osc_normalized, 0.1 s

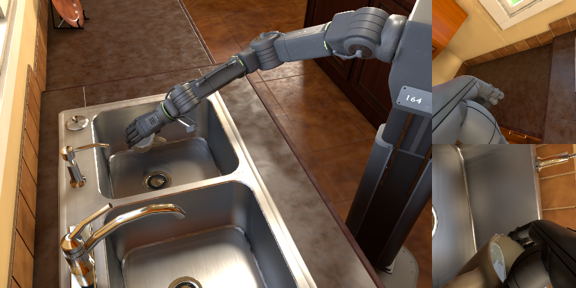R 327 -737 130, -17 -54 -82, 93 -36 5, 77, tips 13 -4 105, 18 89 104, 4 82 106, -11 79 103, -23 81 89. L 539 -12 587, 0 0 -100, -100 0 0, 81, tips 13 10 103, 18 -89 104, 3 -90 105, -11 -90 102, -24 -88 86. Camera 1004 -115 943, -64 -35 -68, -48 88 0

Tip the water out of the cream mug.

[0.006, -0.006, 0.024, -0.086, 0.050, 0.004, -0.53, 0.000, 0.000, 0.000, 0.000, 0.000, 0.000, 0.000, 0.000, 0.000, 0.000, 0.000, 0.000, 0.000, 0.000, 0.000, 0.000, 0.000, 0.000, 0.000, 0.000, 0.000, -1.00, 0.000, 0.000, 0.000, 0.000, 0.000, 0.000, 0.000, 0.000, 0.000, 0.000, 0.000, 0.000, 0.000, 0.000, 0.000]
